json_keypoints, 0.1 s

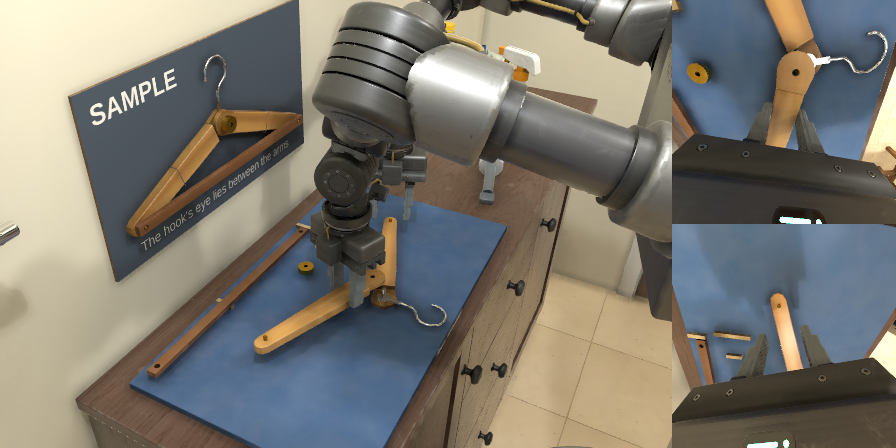R 492 -138 72, 0 0 -100, -99 -16 0, 46. L 514 77 58, 0 0 -100, -84 54 0, 33. Camera 327 781 675, 23 -80 -56, -96 -27 0
{"right": {"points": [492.6, -137.8, 191.8, 524.9, -132.1, 71.7, 459.8, -142.9, 71.8]}, "left": {"points": [514.3, 77.3, 177.5, 491.7, 91.7, 57.6, 535.9, 63.2, 57.4]}}

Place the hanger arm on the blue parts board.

{"right": {"points": [492.6, -137.7, 191.8, 524.9, -132.0, 71.8, 459.7, -142.8, 71.9]}, "left": {"points": [512.3, 77.2, 177.4, 503.5, 82.8, 57.4, 520.3, 72.0, 57.3]}}
